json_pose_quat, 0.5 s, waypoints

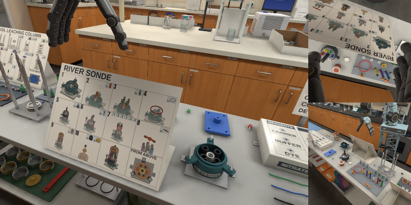R 551 -190 365, 0 0 -100, 0 100 0, 152, tips 0 -92 176, 30 90 178, 0 90 178, -30 90 178. Base. Camera 59 -413 480, 86 6 -51, 11 -99 6
{"arm": {"position": [0.551, -0.190, 0.365], "rotation": [0.001, 0.000, 1.000, 0.000], "gripper": 0.152, "thumb": [0.000, -0.092, 0.176], "index": [0.030, 0.090, 0.178], "middle": [0.000, 0.090, 0.178], "ring": [-0.030, 0.090, 0.178]}, "base": [0.000, 0.000, 0.000]}

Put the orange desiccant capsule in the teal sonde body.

{"arm": {"position": [0.551, -0.189, 0.364], "rotation": [0.000, 0.000, 1.000, 0.000]}, "base": [0.057, 0.000, 0.000]}
